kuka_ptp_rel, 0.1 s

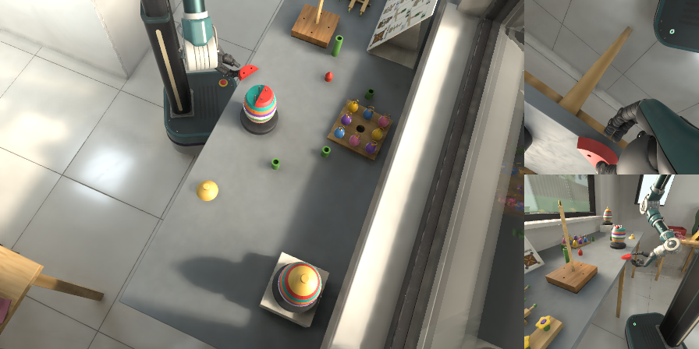R joints 2 42 -99 101 -42 -95 -42, 180 -227 806, 87 -49 -4, -3 2 -100, 32, tips 15 23 124, 23 71 125, 6 71 125, -10 41 66, -22 39 60. Torso joints 866. Base. Camera 125 -1168 2061, 8 37 -93, 99 -11 4

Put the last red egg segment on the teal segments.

PTP_REL {A1 0.19, A2 0.16, A3 0.13, A4 0.05, A5 0.15, A6 0.25, A7 -0.08}
GRIP(32.1)
